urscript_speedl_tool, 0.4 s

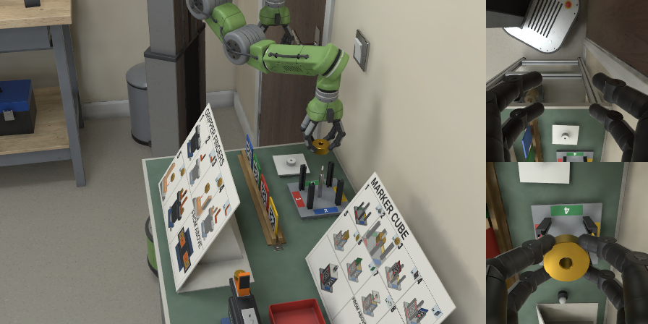R 234 1054 1485, -1 100 1, 98 1 20, 21, tips 19 -18 146, 18 18 145, -18 23 146, -18 -23 146. L 114 984 1900, 0 100 0, 98 0 18, 49, tips 18 33 146, 18 -33 146, -18 -33 146, -18 33 146. Base. Camera 2025, 1 60 80, 100 -2 0

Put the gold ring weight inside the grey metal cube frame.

speedl(in_tool([-0.066, 0.000, 0.039, -0.01, 0.01, -0.02]), a=5) # right
rq_move(243) # right
set_thumb([0.000, 0.000, 0.000]) # right
set_index([0.000, 0.000, 0.000]) # right
set_middle([0.000, 0.000, 0.000]) # right
set_ring([0.002, 0.000, 0.000]) # right
speedl(in_tool([-0.001, -0.001, 0.000, 0.00, 0.00, 0.00]), a=5) # left
rq_move(155) # left
set_thumb([0.000, 0.000, 0.000]) # left
set_index([0.000, 0.000, 0.000]) # left
set_middle([0.000, 0.000, 0.000]) # left
set_ring([0.000, 0.000, 0.000]) # left
set_base([0.000, 0.000, 0.000])
